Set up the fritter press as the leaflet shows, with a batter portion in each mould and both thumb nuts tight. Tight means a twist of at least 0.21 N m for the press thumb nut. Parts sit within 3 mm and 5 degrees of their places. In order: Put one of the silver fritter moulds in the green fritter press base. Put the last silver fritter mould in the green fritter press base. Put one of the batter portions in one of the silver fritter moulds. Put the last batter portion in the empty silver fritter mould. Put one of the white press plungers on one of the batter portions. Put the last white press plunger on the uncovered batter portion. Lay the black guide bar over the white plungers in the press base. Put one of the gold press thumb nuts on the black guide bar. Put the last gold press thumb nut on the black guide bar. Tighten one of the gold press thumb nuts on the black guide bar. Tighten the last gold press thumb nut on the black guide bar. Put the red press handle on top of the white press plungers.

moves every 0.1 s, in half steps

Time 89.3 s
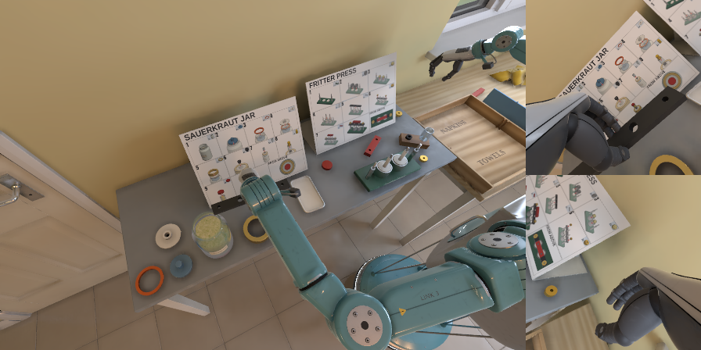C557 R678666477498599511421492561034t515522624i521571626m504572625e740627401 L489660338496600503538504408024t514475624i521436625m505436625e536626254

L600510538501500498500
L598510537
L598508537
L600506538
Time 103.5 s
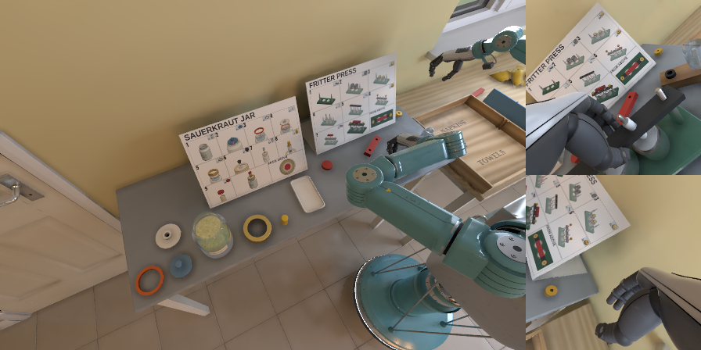C557 R678666477498599511421492561034t515522624i521571626m504572625e740627401 L618686388499600504541504409030t515477624i521432625m504431625e562645334

Lt500507500i500492500m500493500
hold
Lt501502500
hold
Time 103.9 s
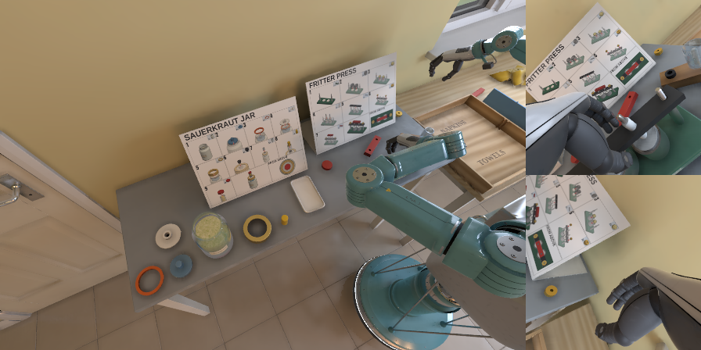C557 R678666477498599511421492561034t515522624i521571626m504572625e740627401 L618686389499600504541504409044t515483624i521424625m504424625e562645334

hold
hold
R485516494498502499500t500495500i500506500m500505500 L500480500t500503500i500497500m500496500
R469534491497506501500t500492500i500508500m500508500 L506458501
R451556486495510502500 L531448509498498499500e525468531
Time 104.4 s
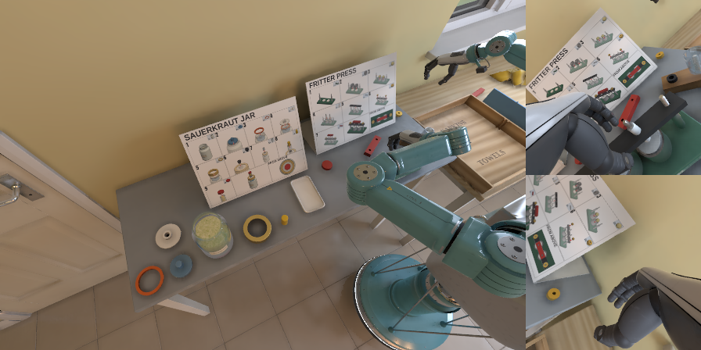C557 R673670476498600509423493563046t515517625i521577626m504578625e739628402 L619680389499600504541504409049t515485624i521422625m504421625e563643334

R442570481493514501500 L560450520e549454548
R437578479494514499500 L582468529e567440557
R436578476494514499500 L593486533498500499500e580448555
R437578474493514501500 L597502534e591470547
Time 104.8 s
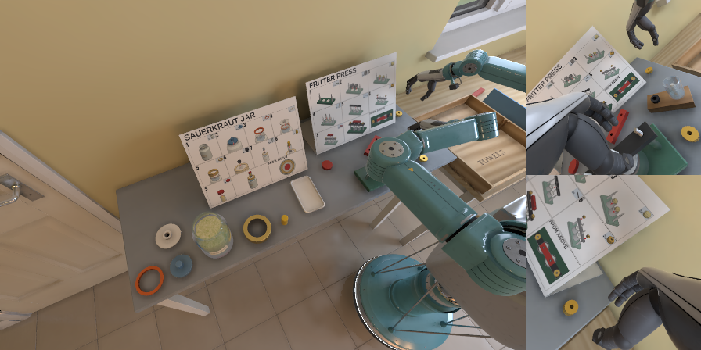C557 R660687471499600504430497571050t515515624i521579626m504580625e731634403 L637675395499600502542502409050t515486624i521421625m504421625e576633346

R443574475493514501500 L596514536e593486537
R454558481496512500500 L589538532e588506525
R468542488496508498500 L577562526499500497500e580528514
R483520494 L554580517499498497500e559546503
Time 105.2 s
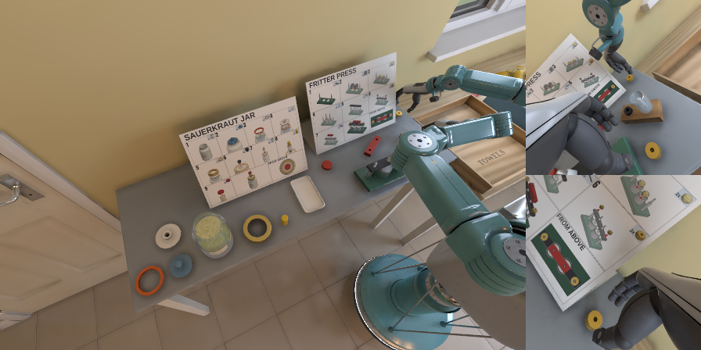C557 R651698467500600500435500576050t515515624i521579626m504580625e723639403 L655684401500600500543500409050t515486624i521421625m504420625e595633351

R495508497 L534586508e538566492
L516574504e520564488
L506552501e508546488
L500528500500500500500e502524492
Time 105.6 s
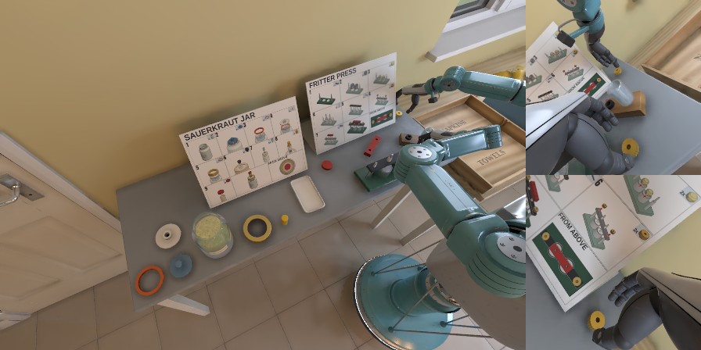C557 R651698467500600500435500576050t515515624i521579626m504580625e722639403 L658698402500600501543500410050t515486624i521421625m504420625e601645350

hold
hold
hold
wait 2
L500514500e501520494
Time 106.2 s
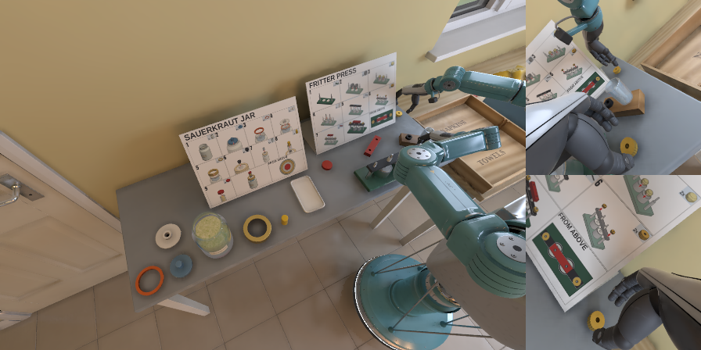C557 R651698467500600500435500576050t515515624i521579626m504580625e722639403 L658698402500600501543500410050t515486624i521421625m504420625e601646349

L499528502500502500500e504536488
L499532502
L502528501t500496500i500502500m500502500
L502524501t500491500i500508500m500508500
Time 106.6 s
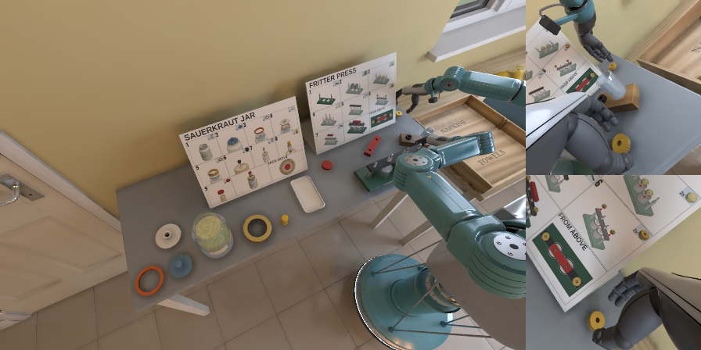C557 R651698467500600500435500576050t515515624i521579626m504580625e722639403 L658705402500600500542500409047t515484624i521422625m504422625e602652347

L502520501t500488500i500512500m500511500e505520491
L502512501t500489500i500511500m500511500e505522491
Lt500490500i500511500m500511500e504516493
Lt500501500i500499500m500498500
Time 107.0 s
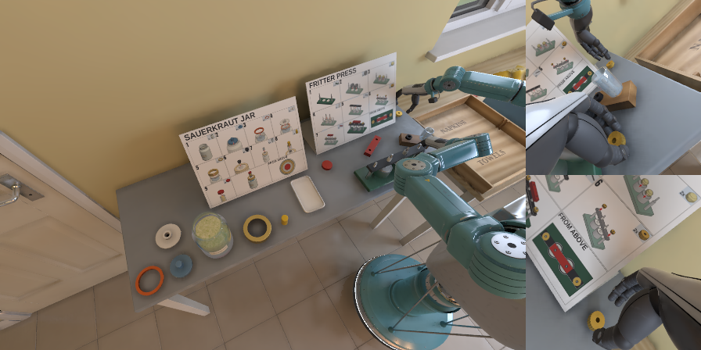C557 R651698467500600500435500576050t515515624i521579626m504580625e722639403 L658707402500600500542500409022t515472625i521436625m504434625e603655346

Lt500494498i500503499m500500499
Lt501487496i499506498m500503499
Lt502481494i499512496m500508498
Lt501487496i499509497m500507498
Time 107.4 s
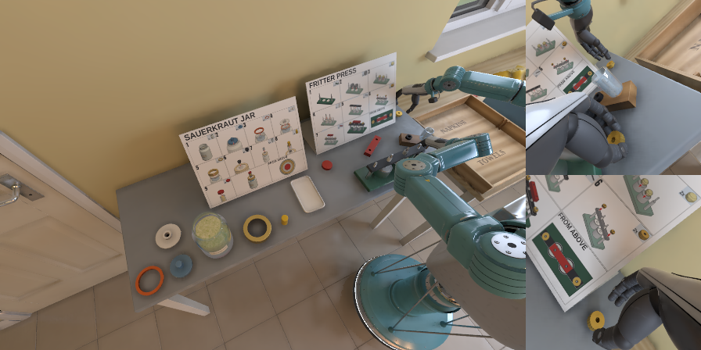C557 R651698467500600500435500576050t515515624i521579626m504580625e722639403 L658707402500600500542500409019t516469623i521437624m504433625e603655346

Lt500491498i500507499m500506499
Li500506499
hold
R500502500 Lt500489497m501505498
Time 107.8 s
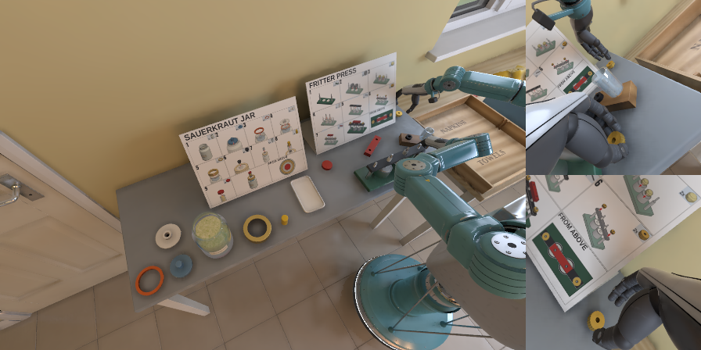C557 R651698467500600500435500576050t515515624i521579626m504580625e722639403 L658707402500600500542500409020t516470624i521438625m503434625e603655346

R498514499 Lt500488497i500507498m501506498
R497528496499500502500
R497534496
R501530498t500504500i500497500m500497500
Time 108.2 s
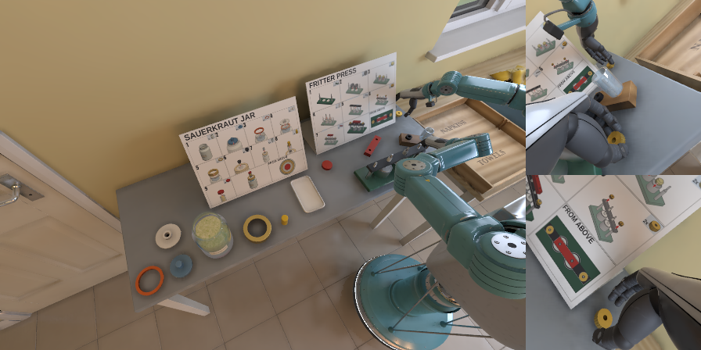C557 R650704466499600500435500576050t515515624i521579626m504580625e721642403 L658707402500600500542500409019t515470624i522438625m504434625e603655346

R501526498t500510500i500491500m500492500
R501520498t500513500i500488500m500488500
R500512500t500512500i500487500m500488500
R500504500t500510500i500494500m500488500
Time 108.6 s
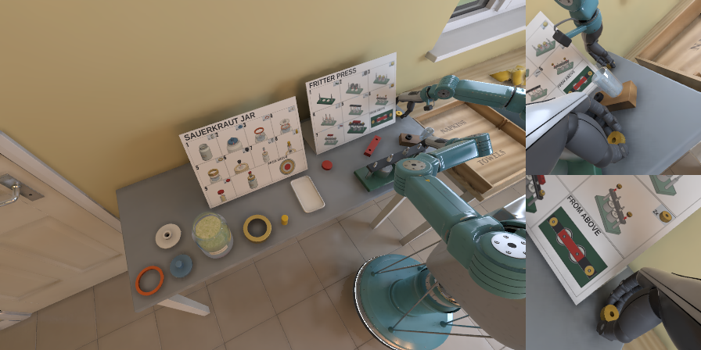C557 R650707466499600500435500576025t515527625i521566626m504567626e721644402 L658707402500600500542500409019t515470624i522438625m504434625e603655346

Rt500498500i500496500m500495500
Rt500506498i500495499m500499499
Rt501513496i500491497m500498498
Rt501516496
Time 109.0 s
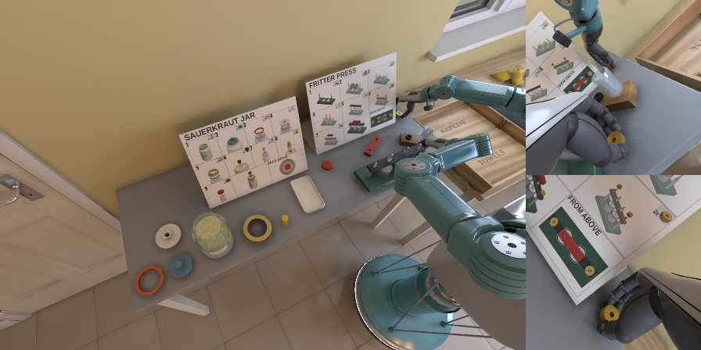C557 R650707466499600500435500576023t515527624i522564626m504566625e721644402 L658707402500600500542500409019t515470624i522438625m504434625e603655346

Rt501516496i499491497m500495498
Rt501515496
Rt501514496i499490497
hold
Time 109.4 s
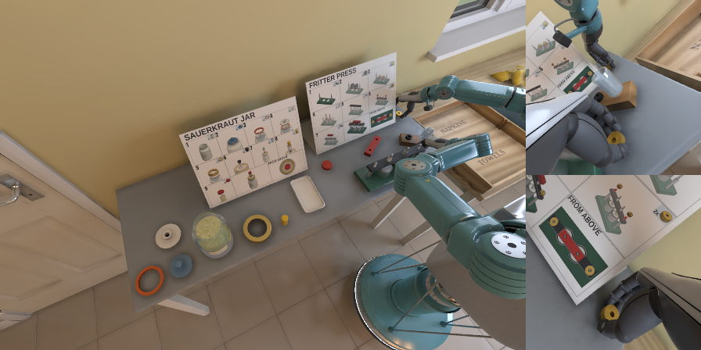C557 R650707466499600500435500576022t516528624i521564625m504566625e721644402 L658707402500600500542500409019t515470624i522438625m504434625e603655346

hold
hold
R500482500 L500482500
R500460500 L498462499
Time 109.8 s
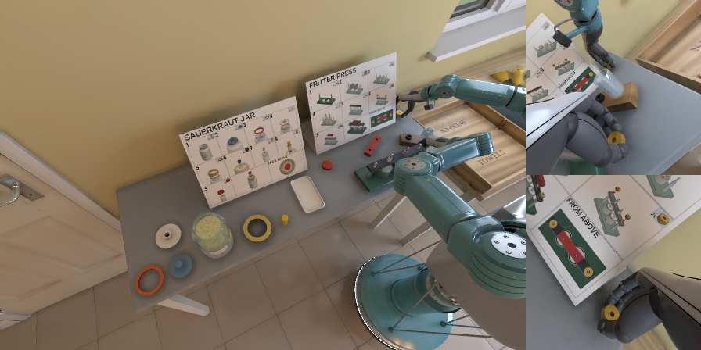C557 R650705466499600500435500576022t516528624i521564625m504566625e721643402 L658705402500600500542500409019t515470624i522438625m504434625e603655346

R499438502 L500440500
R497426501 L500424500e493454519
R499418502t501516496i499489497m501494498 L502416501t501486496i499508498m500507498e490430524
R500420500t501518495i499488497m501493498 L500416500t501484495i499509497m500508497e491420522
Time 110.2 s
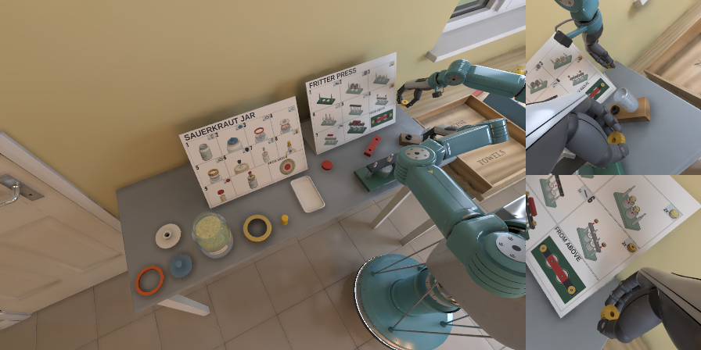C557 R650689466499600500435499576022t516528624i521564625m504566625e724637404 L658689402500600501542501409019t515470624i521438625m504434625e601646350

R498436499t501519494i499486496m501492497 L501432498t501482495i499510497m500509497e494430517
R498454499 L498454499e494446511
R499478502 L500478500498500499500e497470505
L499492502t501482494
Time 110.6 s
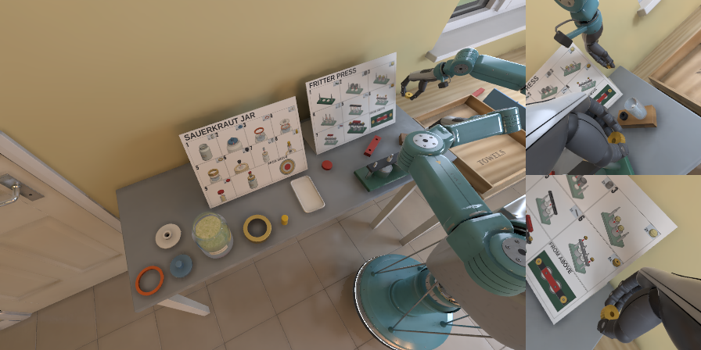C557 R650681466499600500435500576021t516529624i522564626m504566625e724632404 L658680402501600500542500409019t516470624i521438625m504434625e600634352

hold
hold
hold
R501500498
R503500499
